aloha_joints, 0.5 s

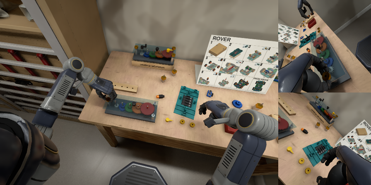R joints -24 3 38 125 16 -94 -24, 399 -218 144, 0 -1 -100, 97 26 0, 36, tips 15 21 124, 24 72 126, 6 72 125, -10 40 66, -21 39 59. L joints 63 42 -65 81 75 -95 -80, 437 259 84, 0 0 -100, -6 100 0, 18, tips 15 -31 124, 24 -64 125, 7 -64 124, -10 -40 63, -21 -39 57. Torso joints 654. Base. Head 12 55. Camera 104 17 685, 56 12 -82, 21 -98 0
[1.105, 0.734, -1.126, 1.416, 1.302, -1.660, -1.401, 0.18, 0.015, -0.031, 0.124, 0.024, -0.064, 0.125, 0.007, -0.064, 0.124, -0.010, -0.040, 0.063, -0.021, -0.039, 0.057, -0.414, 0.047, 0.671, 2.185, 0.275, -1.645, -0.425, 0.38, 0.015, 0.021, 0.124, 0.024, 0.072, 0.126, 0.006, 0.072, 0.125, -0.010, 0.040, 0.066, -0.021, 0.039, 0.059, 0.654, 0.000, 0.000, 0.000, 0.209, 0.961]

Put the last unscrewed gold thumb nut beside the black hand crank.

[1.357, 0.446, -1.167, 1.741, 0.914, -1.463, -0.825, 0.02, 0.017, -0.050, 0.117, 0.022, -0.055, 0.123, 0.006, -0.055, 0.121, -0.010, -0.041, 0.058, -0.021, -0.041, 0.053, -0.413, 0.049, 0.671, 2.184, 0.275, -1.646, -0.427, 0.37, 0.015, 0.021, 0.124, 0.024, 0.072, 0.125, 0.006, 0.072, 0.125, -0.010, 0.040, 0.066, -0.021, 0.039, 0.059, 0.654, 0.000, 0.000, 0.000, 0.208, 0.959]
